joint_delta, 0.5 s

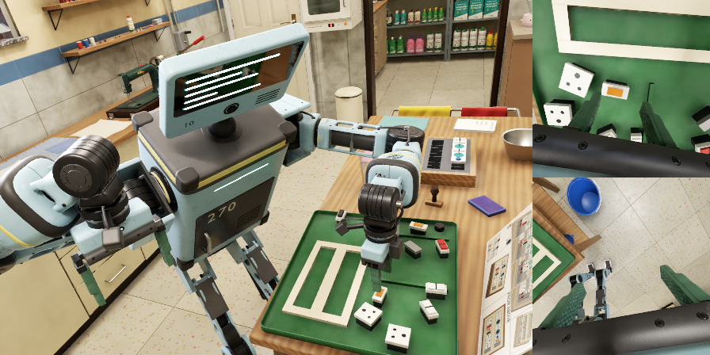R joints 164 68 -96 112 -60 115 -130, 380 -359 337, 0 0 -100, 0 -100 0, 110. L joints 112 30 -82 101 84 -95 87, 506 116 76, 1 0 -100, -30 95 0, 58. Torso joints 367. Base. Camera 947 -443 757, -73 49 -48, 62 77 -16

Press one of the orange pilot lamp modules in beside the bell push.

L493480497484491505516500 B500500500
